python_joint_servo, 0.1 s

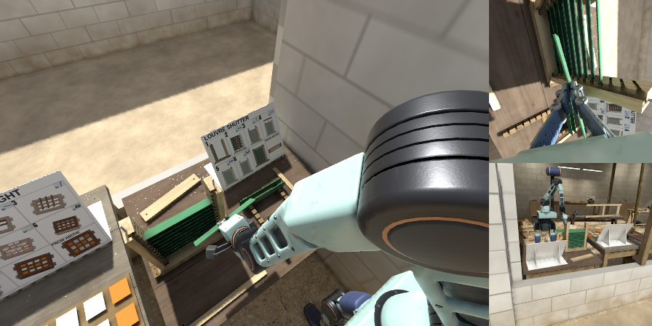R joints -36 34 -3 135 39 -27 76, 477 188 270, 61 2 -79, 79 12 61, 4. Torso joints 454. Base. Camera 225 285 948, 50 -34 -79, -55 -83 1
arm.servo_j([-0.634, 0.594, -0.057, 2.355, 0.686, -0.479, 1.324])
arm.gripper.move(0.004)
torso.move(0.454)
base.move(0.000, 0.000, 0.000)

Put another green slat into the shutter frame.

arm.servo_j([-0.803, 0.579, -0.060, 2.349, 0.886, -0.615, 1.311])
arm.gripper.move(0.000)
